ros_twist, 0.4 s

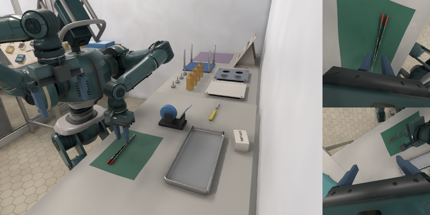R 390 -262 1186, 0 0 -100, 0 100 0, 110. L 359 -68 937, 0 0 -100, -96 -27 0, 28. Base. Camera 933 -485 1440, -57 67 -48, 77 63 -5

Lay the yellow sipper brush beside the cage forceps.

right_twist: {linear: {x: 0.000, y: 0.000, z: 0.000}, angular: {x: 0.00, y: 0.00, z: 0.00}}
right_gripper: {position: 0.110}
left_twist: {linear: {x: 0.046, y: 0.117, z: 0.106}, angular: {x: 0.00, y: 0.00, z: 0.00}}
left_gripper: {position: 0.032}
cmd_vel: {linear: {x: 0.000, y: 0.000}, angular: {z: 0.000}}
